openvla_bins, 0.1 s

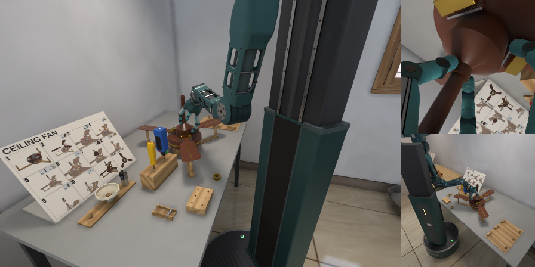R -83 -63 995, -42 68 60, -22 57 -79, 57, tips 0 -24 152, 56 33 152, -19 11 157. Base. Camera 1249, -3 -91 -41

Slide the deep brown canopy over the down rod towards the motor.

128 128 128 128 128 128 119 128 130 127 128 128 128 130 127 127 128 128 128
